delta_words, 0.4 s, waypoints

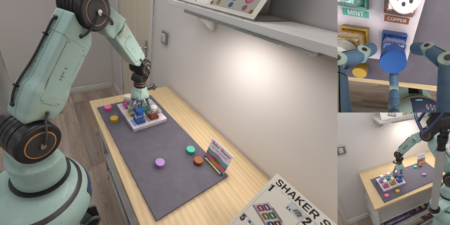R -95 579 770, 0 100 0, 19 0 -98, 58, tips 0 -37 146, 32 18 147, -32 19 146. Base. Camera 685, 6 60 80, 99 -10 0

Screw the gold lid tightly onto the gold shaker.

R left 35 up 37 away 4 ccw 13 open 1t500500500i501500500m500500500 B500500500
